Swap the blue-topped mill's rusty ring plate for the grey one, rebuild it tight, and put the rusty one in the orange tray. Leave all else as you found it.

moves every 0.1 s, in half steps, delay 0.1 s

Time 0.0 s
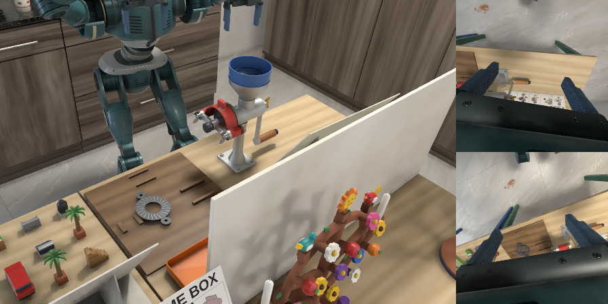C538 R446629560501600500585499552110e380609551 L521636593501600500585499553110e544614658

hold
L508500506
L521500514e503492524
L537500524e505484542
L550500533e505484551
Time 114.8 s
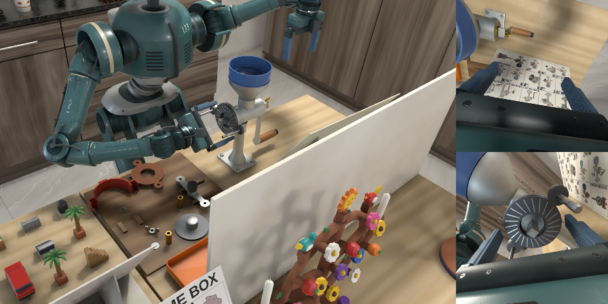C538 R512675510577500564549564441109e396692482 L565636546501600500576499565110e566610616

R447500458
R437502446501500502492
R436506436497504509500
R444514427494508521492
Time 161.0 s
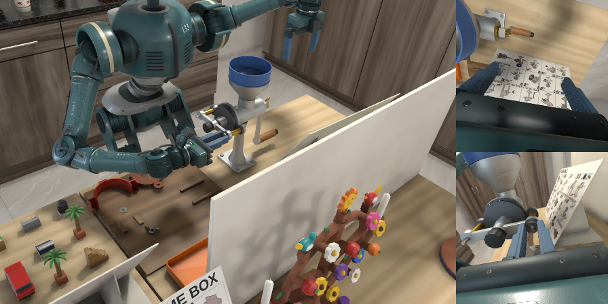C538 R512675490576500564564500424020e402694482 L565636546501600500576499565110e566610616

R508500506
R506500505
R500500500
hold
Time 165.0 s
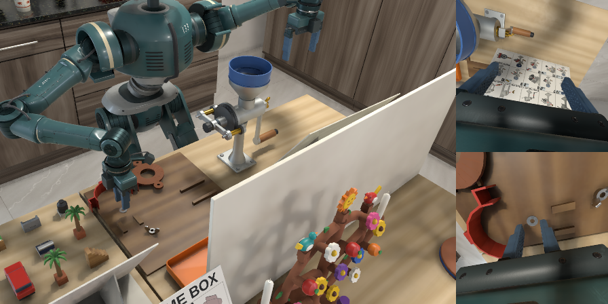C538 R442716456500600500564500423029e370663477 L565636546501600500576499565110e566610616

R500532500
R498528501
R500516500
R500506500
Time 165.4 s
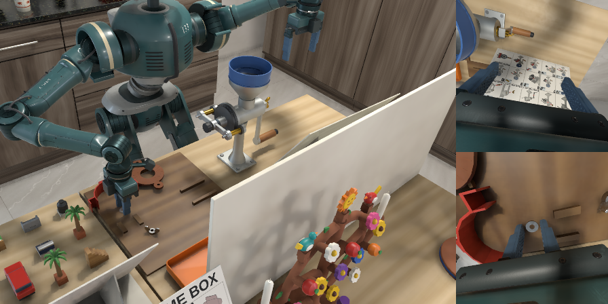C538 R442722456500600501564500423029e370665477 L565636546501600500576499565110e566610616

hold
hold
hold
hold
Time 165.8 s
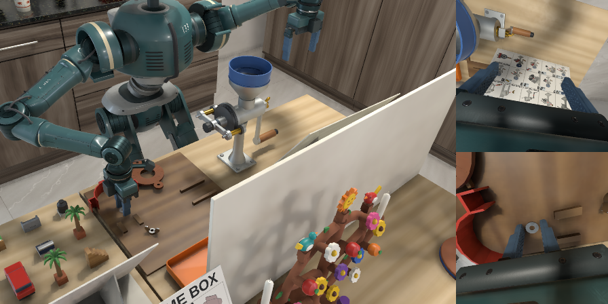C538 R442723456500600500564500423029e370665477 L565636546501600500576499565110e566610616

hold
R500504500500500500495
hold
hold
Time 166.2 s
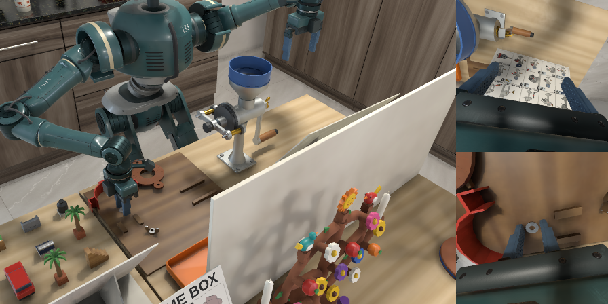C538 R442723456500600500564500423027e370665477 L565636546501600500576499565110e566610616

R500504500500502500495
hold
R500504500500500500495
hold
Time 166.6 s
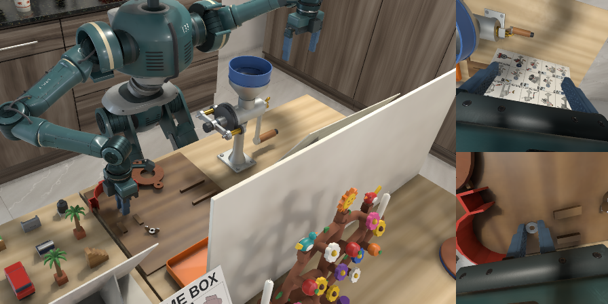C538 R442723456500600500564500423020e370665477 L565636546501600500576499565110e566610616

hold
R500496500
R500474500
R503442503501500497500
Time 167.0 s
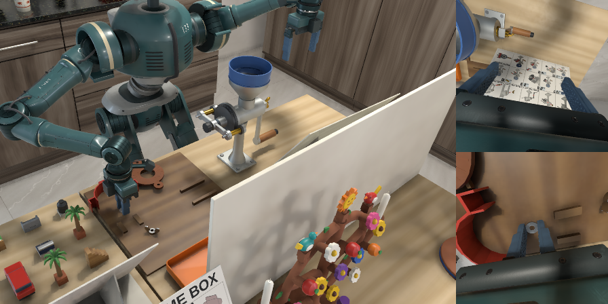C538 R442723456500600500564500423020e370665477 L565636546501600500576499565110e566610616

R510410513508500491500
R524400530517500482500
R548420560534500462500
R569440587547498443500
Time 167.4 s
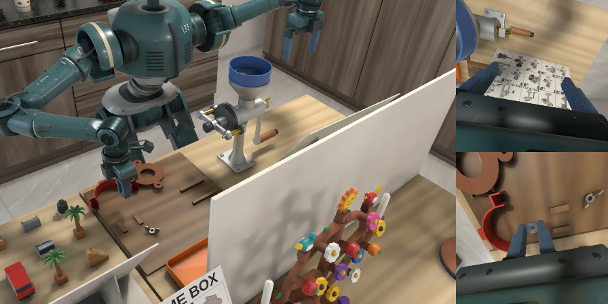C538 R445705459508600506564500423020e369660477 L565636546501600500576499565110e566610616

R576452596554498437500
R577452598556500437500
R577448600557500434500
R573446594555500435500
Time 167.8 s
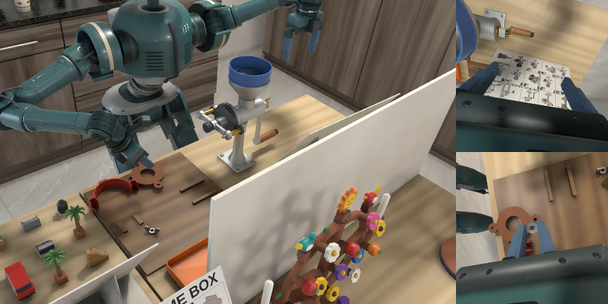C538 R461693479548578541564500423020e363659480 L565636546501600500576499565110e566610616

R573444592555500435500
R571444587554500437500e512560511
R567452580546502446500
R564462572537502457500
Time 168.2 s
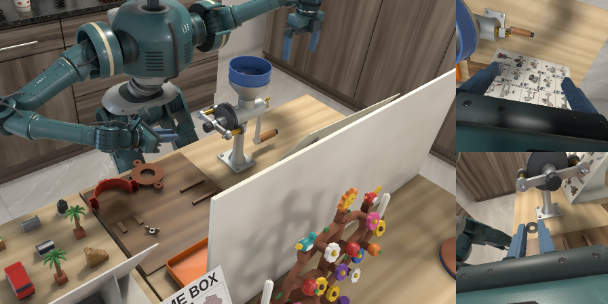C538 R476681499573527562565500424020e363667483 L565636546501600500576499565110e566610616

R550478553519502475500
R535494533
R517498516
R506500505
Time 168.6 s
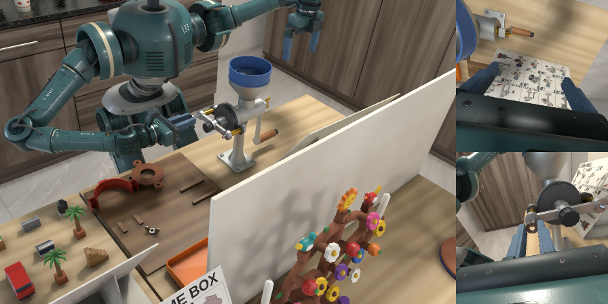C538 R488676511577500564564500423020e371681485 L565636546501600500576499565110e566610616

R500502500500500500500
hold
hold
hold
